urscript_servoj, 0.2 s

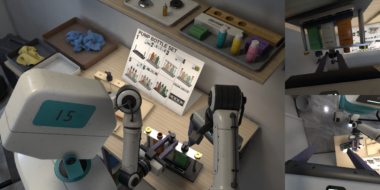R joints 142 33 -100 80 131 -115 52, 395 -194 470, 0 0 -100, 0 100 0, 128. L joints 106 -16 -140 117 -137 110 -20, 485 67 157, 96 25 -16, -25 97 0, 31. Torso joints 376. Base. Camera 16 -464 1226, 35 57 -74, 84 -54 -1
servoj([2.4699, 0.5840, -1.7436, 1.3995, 2.2795, -2.0088, 0.9133]) # right
rq_move(0) # right
servoj([1.8439, -0.2840, -2.4406, 2.0339, -2.3993, 1.9252, -0.3479]) # left
rq_move(194) # left
set_torso([0.376])
set_base([0.000, 0.000, 0.0000])

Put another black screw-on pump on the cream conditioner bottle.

servoj([2.4685, 0.5863, -1.7443, 1.4043, 2.2790, -2.0058, 0.9148]) # right
servoj([1.7855, -0.3027, -2.4811, 1.9983, -2.4501, 1.9871, -0.3368]) # left
rq_move(205) # left
set_torso([0.377])
set_base([0.000, 0.000, 0.0001])
